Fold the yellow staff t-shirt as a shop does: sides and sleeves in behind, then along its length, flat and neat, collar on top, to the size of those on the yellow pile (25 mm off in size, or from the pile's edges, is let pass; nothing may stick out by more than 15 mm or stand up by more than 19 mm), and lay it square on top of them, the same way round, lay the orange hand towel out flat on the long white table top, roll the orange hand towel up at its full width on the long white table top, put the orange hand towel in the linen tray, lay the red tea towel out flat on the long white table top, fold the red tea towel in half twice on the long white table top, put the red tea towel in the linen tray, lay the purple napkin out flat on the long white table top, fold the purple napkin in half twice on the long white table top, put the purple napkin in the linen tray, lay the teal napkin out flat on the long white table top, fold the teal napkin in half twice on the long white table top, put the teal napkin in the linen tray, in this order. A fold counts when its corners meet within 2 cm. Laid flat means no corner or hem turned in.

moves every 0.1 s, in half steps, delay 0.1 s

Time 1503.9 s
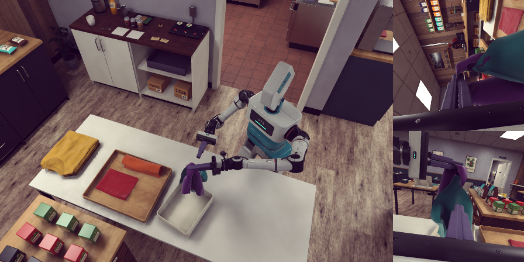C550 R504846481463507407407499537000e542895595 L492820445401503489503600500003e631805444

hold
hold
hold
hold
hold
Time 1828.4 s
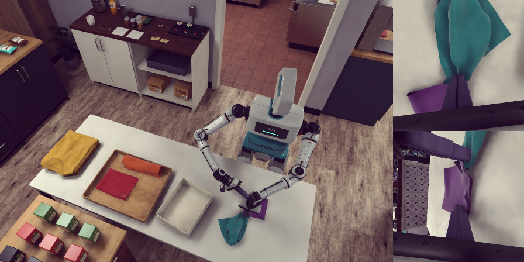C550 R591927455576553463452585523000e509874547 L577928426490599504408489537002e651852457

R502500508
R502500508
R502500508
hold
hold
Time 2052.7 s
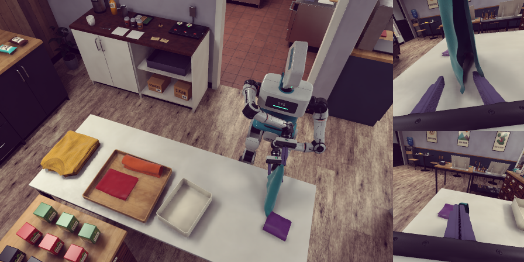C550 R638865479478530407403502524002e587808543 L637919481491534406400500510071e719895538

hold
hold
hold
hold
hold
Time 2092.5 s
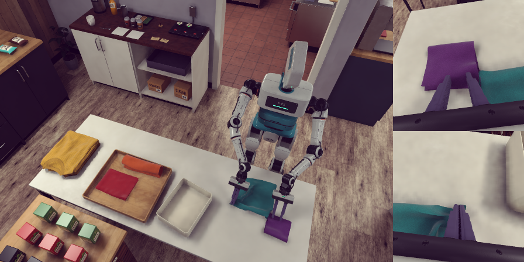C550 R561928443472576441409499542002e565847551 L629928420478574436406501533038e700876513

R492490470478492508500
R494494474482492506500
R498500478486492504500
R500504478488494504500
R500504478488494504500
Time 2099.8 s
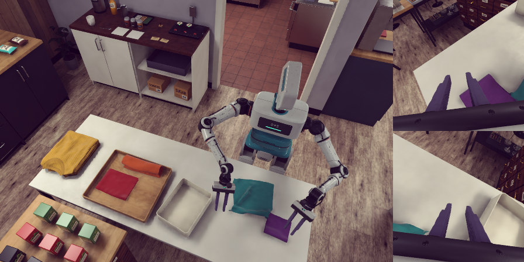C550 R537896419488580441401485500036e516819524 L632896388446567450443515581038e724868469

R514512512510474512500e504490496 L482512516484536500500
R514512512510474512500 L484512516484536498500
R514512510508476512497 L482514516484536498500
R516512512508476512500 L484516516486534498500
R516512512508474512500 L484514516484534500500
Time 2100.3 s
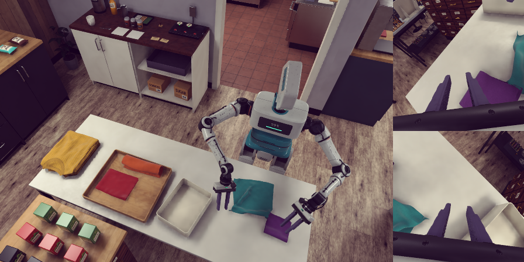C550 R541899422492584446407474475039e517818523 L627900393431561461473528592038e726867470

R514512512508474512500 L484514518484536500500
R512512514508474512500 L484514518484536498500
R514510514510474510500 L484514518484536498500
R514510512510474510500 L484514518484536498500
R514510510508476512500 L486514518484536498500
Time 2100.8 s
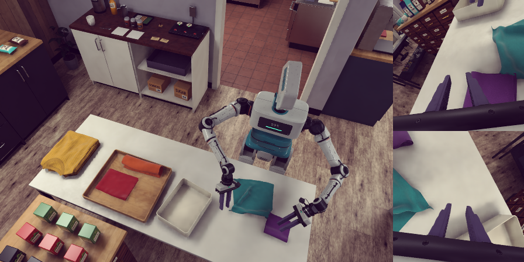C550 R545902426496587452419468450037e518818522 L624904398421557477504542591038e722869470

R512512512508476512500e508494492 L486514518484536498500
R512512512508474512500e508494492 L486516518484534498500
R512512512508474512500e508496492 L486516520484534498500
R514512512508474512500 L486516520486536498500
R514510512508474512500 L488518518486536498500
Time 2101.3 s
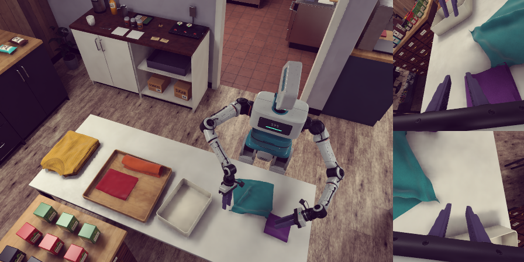C550 R549905429496590457438465430037e520817520 L620908402417556496534554577038e715871466

R512512514510476512504 L488516518484536498500
R512512514510476512500 L488516518484534498500
R512512512508474510500 L488516518484534498500
R512512512508474510497 L490518518484536498500
R512512512508474512500 L490518518484536498500
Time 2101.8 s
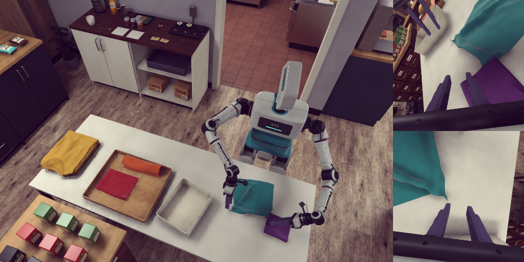C550 R552908432496593464461466414041e522817517 L617913407420558516556564553038e704869462

R512512512508474512500 L490516518486534498500
R510510512508478512500 L490514516486532498500
R506506508504486508500 L494510510490520498500
hold
L502500500500500500500
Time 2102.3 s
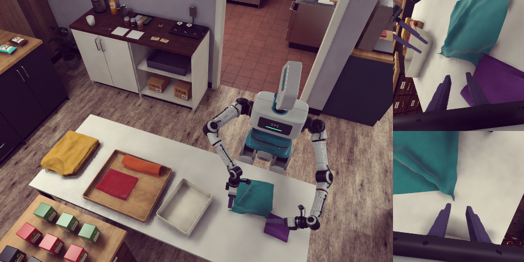C550 R555911435494595469482468407038e524817515 L615916411427561529568568529038e696866458

hold
hold
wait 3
R500498502
hold
hold
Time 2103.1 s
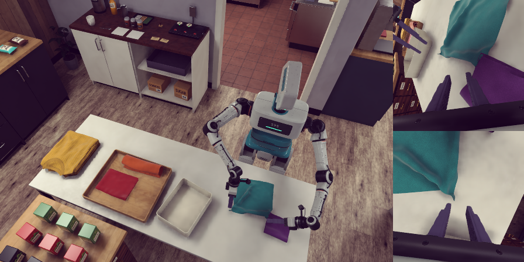C550 R555910435494595469481468407038e524817515 L615916410426561529568568529038e696866458

hold
R506506510504498498503e504496496 L490502512510488496497
R512510520508498498506 L480504524520476492504
R516508524508496500500 L479504530524474490500
R516510524510496500508 L481504530524474490490
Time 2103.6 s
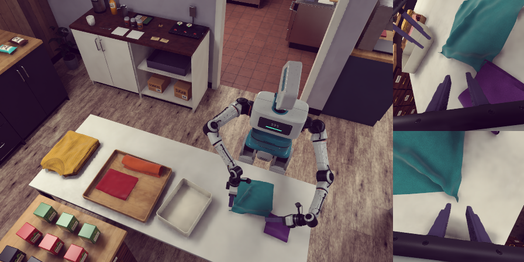C550 R557912438495596473483472405044e524817515 L612917415426562526566559546038e700869461

R516510524510496498500 L479504530524472490500
R514510524508496498500 L479504530524472490500
R514510524508498498500 L479502530524474490500
R514510524508498498505 L479502530522474490494e518506508
R514510522508496500500 L480502528522472490500
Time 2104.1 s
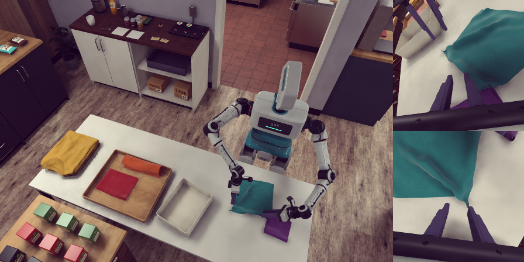C550 R561915445497598481485480403051e524818515 L606918424426565521556540573022e705873465

R514510522510496500500 L482502528524472490497
R516510524510496498500 L481504530524474490500
R514510524508496498504 L481504530524474490497
R512510524508498500500e506496496 L481502530524472490500
R512510524510498500503 L481504530524472490497
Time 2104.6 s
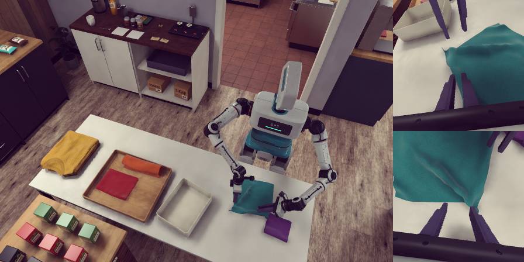C550 R565917451499599489488489401055e526819514 L600918432429568516536517592016e707875466

R514508522510496498500 L481504530524472490500
R514510522508496498500 L479504530522474492500
R512520522506498498500 L479514532514486494500
R510530520508500500500 L481524534506496498497
R508532516508500500500 L481528534
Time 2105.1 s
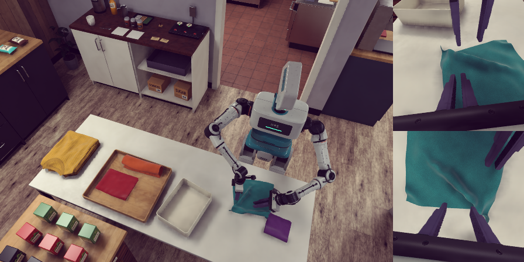C550 R568922457500600497490497401058e527821512 L595921441431571514520500598010e705878468

R508530514506500500500 L483528532
R504528510 L488524520
R500526504 L496520506
R500526502 L500520500
R500524502 L502518500
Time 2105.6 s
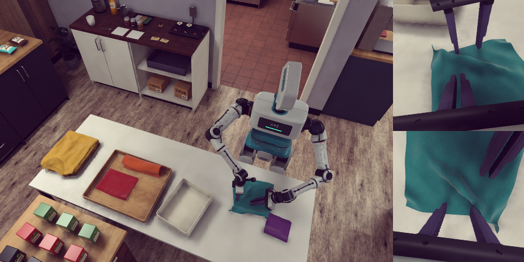C550 R569930460500600499490499400058e528826511 L592928446430570514520500598010e704881471

R500516508500504500500e502502498 L502510502500502500500
R500504512500510500500 L502504502
R500502516500512500500 L504504502500504500500
R500502518500512500500 L504504502
R500502518500512500500 L506504502500504498500
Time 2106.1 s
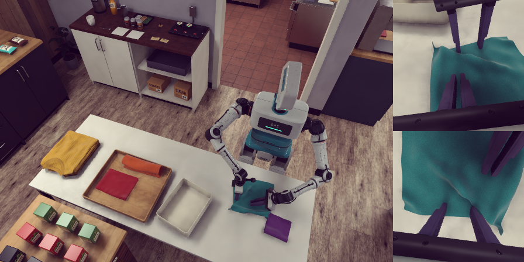C550 R569931463500600499483499402058e527826512 L593929446430570516523501597010e704881471

R500502518500512500500 L506504504500504498500
R500502518502512498500 L504504504500504498500
R500502518502512498500 L504504504500504498500
R498502518500512500500 L504504504500506500500
R498502518500512500500 L506504504
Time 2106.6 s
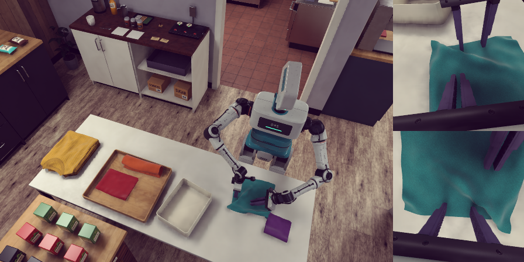C550 R570931468500600499472499404058e525825514 L594929447431570519527501596010e704880471

R498502518500512500500 L506504502500504498500
R500502518500512500500 L504504502500504498500
R500502516500512500500 L504504504500504498500
R500502516500510500500 L506504504500504498500
R500502510500506500500
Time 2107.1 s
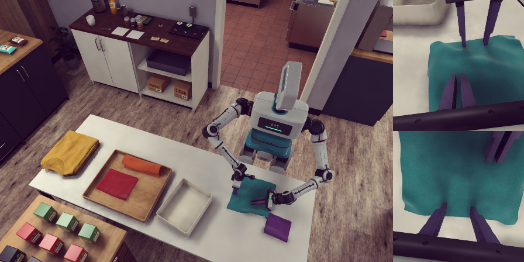C550 R570931472500600499461499408058e523824516 L595929448432570521530501595010e704880470

R500502504
hold
hold
L504490496498504494503
L510478492496508488509
L516480486498506492500
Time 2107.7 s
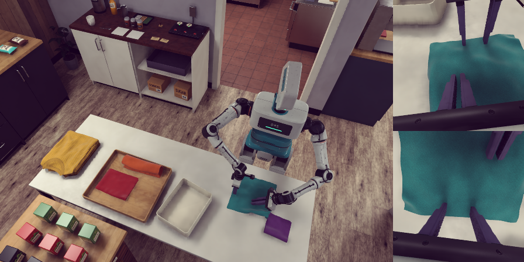C550 R570931472500600499461499408058e523824516 L596926447436573522533501594010e703878468

L522492480500502498515
L526496476
L526498478500500500506
L526500478
L526500480
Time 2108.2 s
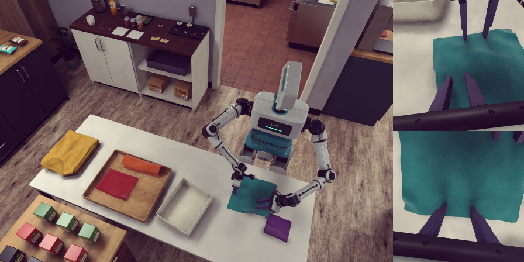C550 R570931472500600499461499408058e523824516 L602925441437574522534501594031e706876467

L516508488
L506518498
L500520500
L498518500
L498512500
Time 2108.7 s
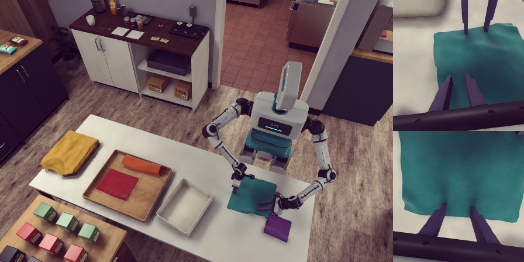C550 R570931472500600499461499408058e523824516 L604929439436574522534501594031e707876468

hold
hold
L500506500500500498494
hold
hold
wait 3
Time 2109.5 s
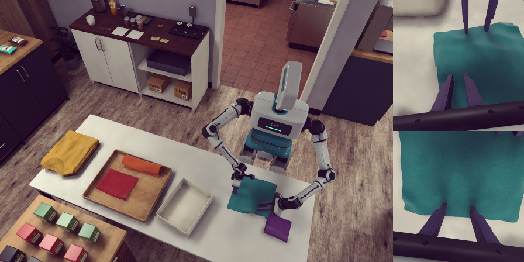C550 R570931473500600499461499408058e523824516 L604929439436574522534501594025e706876468

L500506500500500500494
hold
hold
L502506502500500498495
hold
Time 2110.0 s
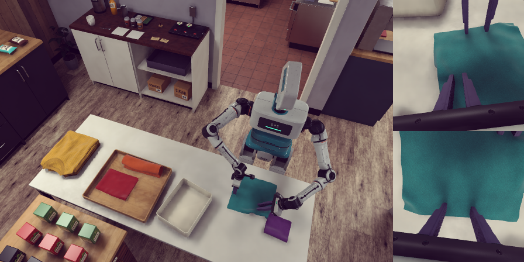C550 R570931473500600499461499408058e523824516 L604929439436574522534501594015e706877468

hold
L502506500500500498495
hold
hold
L500506500500500500496
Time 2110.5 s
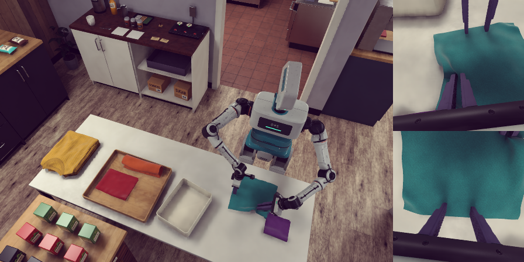C550 R570931473500600499461499408058e523824516 L604929439436574522534501594011e706877468

hold
L502506502500500498503
L502506502500500498495
hold
hold
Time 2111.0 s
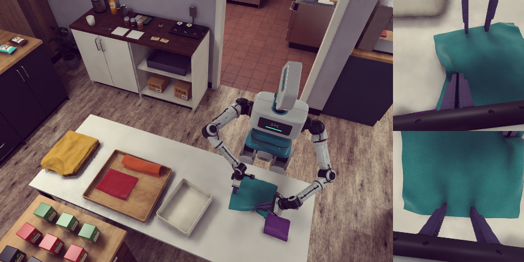C550 R570931473500600499461499408058e523824516 L604929439436574522534501594004e707877468

hold
L500504500
L500492498
L500478496
L500468492
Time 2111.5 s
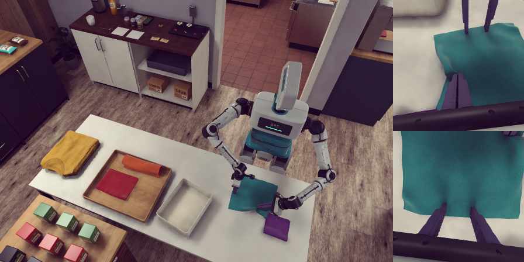C550 R570931472500600499461499408058e523824516 L604927439437574522534501594001e707876467

L502468492
L502468494e504482488
L500470494
L500482496
hold
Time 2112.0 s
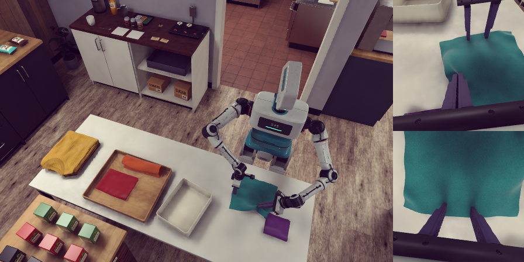C550 R570931472500600499461499408058e523824516 L604919437437574522534501594001e707872465

hold
hold
hold
L500500498486500506500
L500500496470500512500
L502498498464500515500
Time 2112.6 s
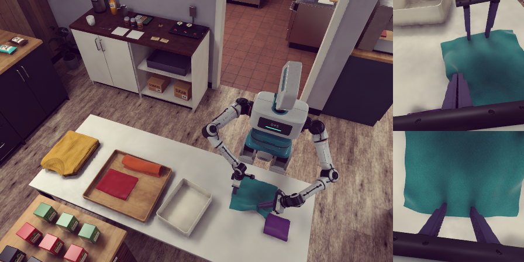C550 R570931472501600499461499408058e523824516 L604919437433573514534512593001e711873467

L502496498464500515500
L500496498464500515500
L500496498464500515500
L500496498464500515500
L500494498464500515500
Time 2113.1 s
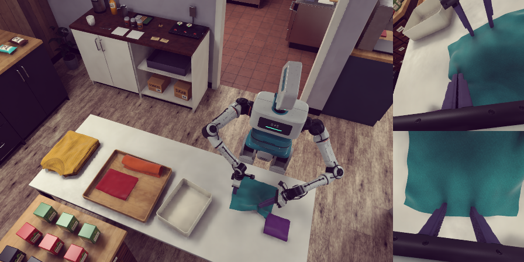C550 R570931472501600499461499408058e523824516 L604918437424564491530547583001e722876475

L500494498464498513500
L500494500466498513500
L500496500480500508500
hold
L502500498
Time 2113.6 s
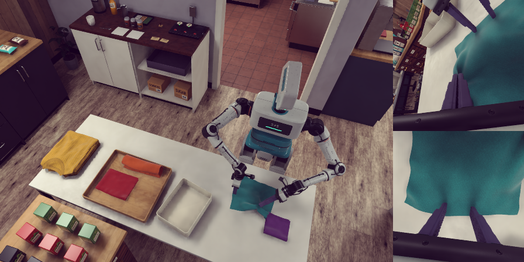C550 R570931472501600499461499408058e523824516 L604917437418553477524567570001e727878482

hold
hold
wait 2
R498488500
R498472500
R500464498e500474502
